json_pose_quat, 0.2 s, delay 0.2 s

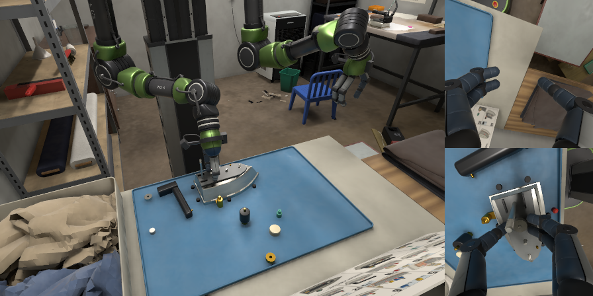R 382 -46 879, 0 0 -100, -99 15 0, 27, tips 0 -22 145, 12 21 146, -12 22 146. L 380 422 1018, 0 0 -100, -20 98 0, 60, tips 0 39 137, 12 -38 138, -12 -38 138. Base. Camera 975 -220 1419, -76 26 -59, 36 93 -4
{"right": {"position": [0.382, -0.046, 0.879], "rotation": [0.001, -0.653, 0.758, 0.001], "gripper": 0.027, "thumb": [0.000, -0.022, 0.145], "index": [0.012, 0.021, 0.146], "middle": [-0.012, 0.022, 0.146]}, "left": {"position": [0.380, 0.422, 1.018], "rotation": [0.000, 0.101, -0.995, 0.001], "gripper": 0.060, "thumb": [0.000, 0.039, 0.137], "index": [0.012, -0.038, 0.138], "middle": [-0.012, -0.038, 0.138]}, "base": [0.000, 0.000, 0.000]}

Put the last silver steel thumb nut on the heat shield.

{"right": {"position": [0.383, -0.048, 0.947], "rotation": [0.001, -0.646, 0.763, 0.001], "gripper": 0.029, "thumb": [0.000, -0.024, 0.145], "index": [0.012, 0.023, 0.146], "middle": [-0.012, 0.022, 0.147]}, "left": {"position": [0.380, 0.421, 1.018], "index": [0.012, -0.037, 0.138], "middle": [-0.012, -0.037, 0.138]}}
